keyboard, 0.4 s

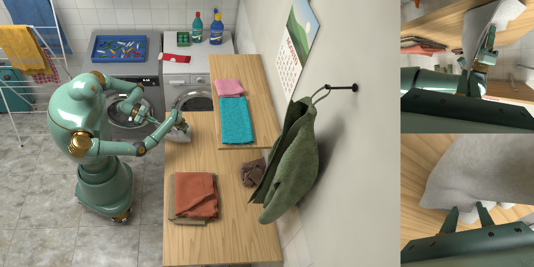R -70 1572 1217, 15 96 23, -84 0 54, 42. L -225 1436 1172, 91 29 -28, 36 -26 90, 3. Base. Camera 2450, 3 80 60, 100 -3 0

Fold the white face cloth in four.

R> d1 f3 s2 L> x2
